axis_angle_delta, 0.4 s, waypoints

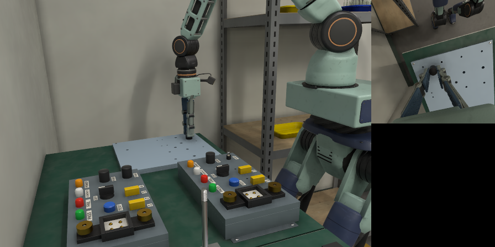R 376 -255 33, 0 1 -100, 1 100 1, 23. Base. Camera 713 704 348, -31 -91 -28, -94 33 -3

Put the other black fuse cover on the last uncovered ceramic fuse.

position: 0.0 2.0 3.7; rotation: -0.02 0.01 1.00 18.7; gripper: 0.0
base: 0.0 0.0 0.0
